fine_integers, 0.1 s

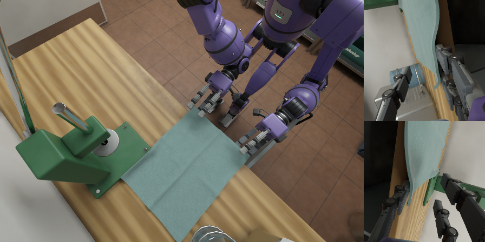R 567 38 942, 95 6 -31, 31 2 95, 50. L 558 269 941, 96 -10 -27, -27 2 -96, 50. Camera 855 180 1605, -29 -21 -93, -71 70 7
56656,3829,94154,13989,14882,10904,5000,55773,26916,94090,-13504,14959,-11383,5018

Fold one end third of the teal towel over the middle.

56836,3856,94460,13762,14671,11119,5001,55924,26967,94342,-13132,14741,-11708,5018
